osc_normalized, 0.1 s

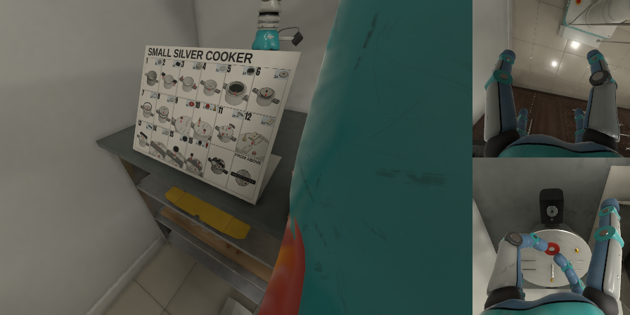R 328 -612 174, 0 0 -100, 68 73 0, 17, tips 0 -16 111, 88 0 115, 0 15 111, -85 0 117. L 301 297 157, 0 0 -100, -50 -87 0, 126, tips 0 73 123, 73 0 123, 0 -73 123, -73 0 123. Base. Head -60 38. Camera 120 -75 289, 39 -68 -62, -87 -50 0

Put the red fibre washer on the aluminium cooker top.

[0.000, 0.000, 0.000, 0.000, 0.000, 0.000, 0.95, 0.000, 0.000, 0.000, 0.000, 0.000, 0.000, 0.000, 0.000, 0.000, 0.000, 0.000, 0.000, 0.000, 0.000, 0.000, 0.000, 0.000, 0.000, -1.00, 0.000, 0.000, 0.000, 0.000, 0.000, 0.000, 0.000, 0.000, 0.000, 0.000, 0.000, 0.000, 0.040, 0.000, 0.000, 0.000, 0.000]
